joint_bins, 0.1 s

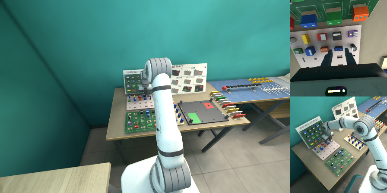R joints 7 41 87 0 52 4, 660 -70 862, 0 0 -100, -18 -98 0, 37. Torso joints 431. Camera 4 126 1470, 71 -21 -67, -29 -96 0

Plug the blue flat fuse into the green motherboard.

128 130 128 128 125 128 85 128
